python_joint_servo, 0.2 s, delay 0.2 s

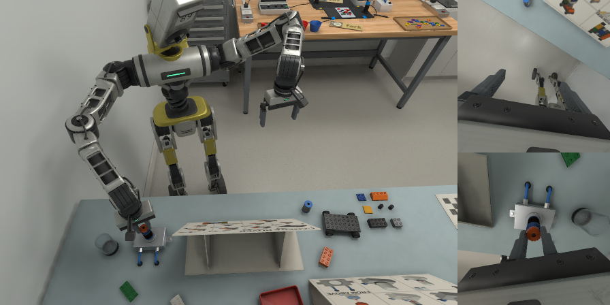R joints 90 27 -103 53 -82 80 -162, 592 -240 119, 1 0 -100, 13 -99 0, 27. L joints -38 132 48 91 122 -91 31, 446 300 343, 0 0 -100, 0 -100 0, 110. Torso joints 483. Base. Camera 1018 -55 958, -61 18 -77, 30 95 -1
right.servo_j([1.579, 0.476, -1.796, 0.921, -1.432, 1.391, -2.835])
right.gripper.move(0.027)
left.servo_j([-0.660, 2.307, 0.842, 1.586, 2.130, -1.591, 0.538])
left.gripper.move(0.110)
torso.move(0.483)
base.move(0.000, 0.000, 0.000)

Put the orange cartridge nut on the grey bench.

right.servo_j([1.582, 0.470, -1.794, 0.908, -1.426, 1.404, -2.844])
right.gripper.move(0.013)
